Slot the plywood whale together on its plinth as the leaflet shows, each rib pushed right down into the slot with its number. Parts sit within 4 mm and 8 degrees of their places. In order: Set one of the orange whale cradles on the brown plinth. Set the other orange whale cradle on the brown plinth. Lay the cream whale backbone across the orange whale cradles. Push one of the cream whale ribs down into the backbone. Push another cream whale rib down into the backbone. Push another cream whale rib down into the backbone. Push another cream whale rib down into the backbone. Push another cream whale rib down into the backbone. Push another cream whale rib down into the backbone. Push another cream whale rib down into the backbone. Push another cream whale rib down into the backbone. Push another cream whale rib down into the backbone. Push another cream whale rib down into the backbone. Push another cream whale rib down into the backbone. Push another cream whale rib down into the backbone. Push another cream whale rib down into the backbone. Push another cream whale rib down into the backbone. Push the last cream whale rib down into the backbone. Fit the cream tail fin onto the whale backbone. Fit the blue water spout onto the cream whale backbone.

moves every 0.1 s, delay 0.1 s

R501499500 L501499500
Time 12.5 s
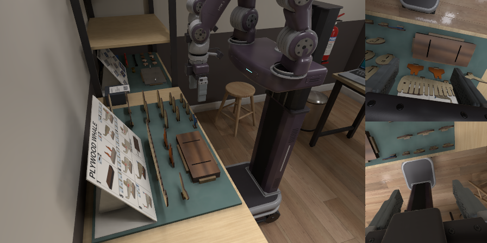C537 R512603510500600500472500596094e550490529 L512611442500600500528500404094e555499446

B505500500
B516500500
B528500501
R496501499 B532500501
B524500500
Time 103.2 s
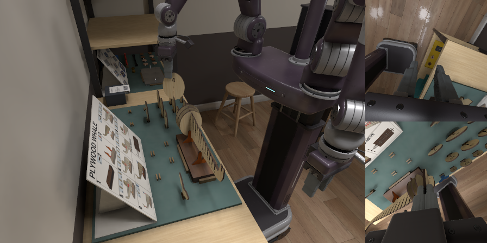C537 R486600458499600500515500599004e532497481 L583623340499600500410500456032e594504369

R530492460500480499500
R530496459500480500500
R528499462499481499500
R525502467499484499500
R516507479499490499500
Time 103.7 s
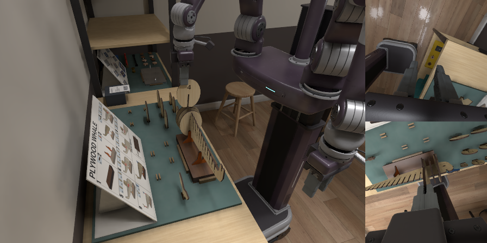C537 R501597437500600501480499598004e540495473 L583623340499600500410500456032e594504369

R508511490499494500500
R503508497
hold
hold
hold
hold
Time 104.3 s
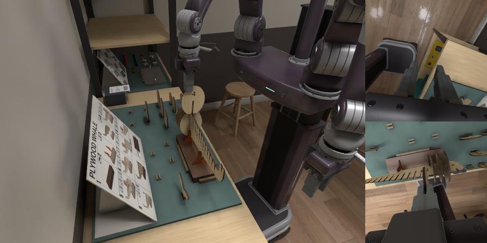C537 R504601432500600500472500596004e540497469 L582623340499600501410500456032e594504369

hold
R500500502
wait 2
R500499502
hold
R500500502500500499509
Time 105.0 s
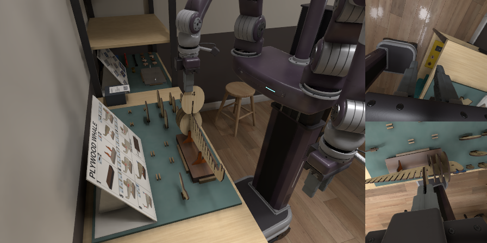C537 R504601432500600500472500596004e540497469 L583623340499600501410500456032e594504369

R500503502500500497500
R500505503501500495500
R499505502501500496509
R500504502
R500508502
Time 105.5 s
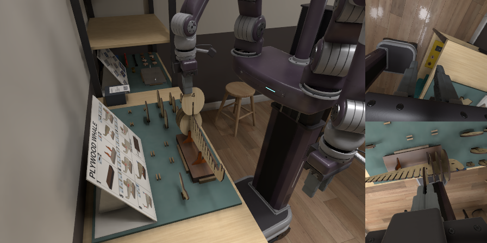C537 R503603433506600501472500596005e537499467 L582623340499600501410500456032e594504369

R500515502
R500520501
R501521500
R501520501
R501520502
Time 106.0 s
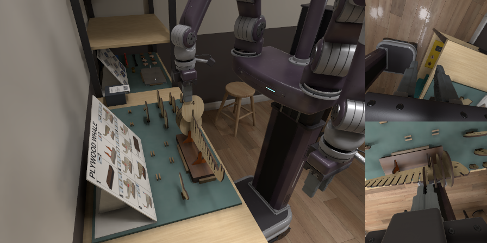C537 R503613433506600502472500596005e534503464 L582623340499600501410500456032e594504369

R501519502
R501517502
R500509502
R500502501
hold
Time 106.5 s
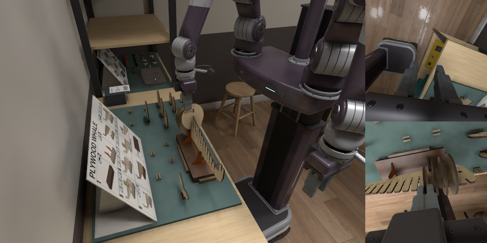C537 R503621433505600501472500596005e530508461 L583623340499600501410500456032e594504369

hold
R500507502
R500516502
R500520501
R500520501
